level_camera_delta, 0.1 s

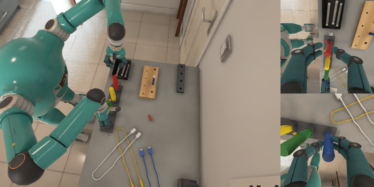R -158 836 297, 0 100 0, 8 0 -100, 20, tips 0 -18 146, 12 18 147, -12 19 147. L -117 750 559, -12 99 2, 98 12 -15, 24, tips 0 21 146, 12 -20 146, -12 -21 146. Base. Camera 948, 1 89 47, 100 -2 0

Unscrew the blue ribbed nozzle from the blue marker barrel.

R499500499500454500483t500517493i500488495m500488495 L500500500500500500501t500500500i500500500m500500500 B500500500
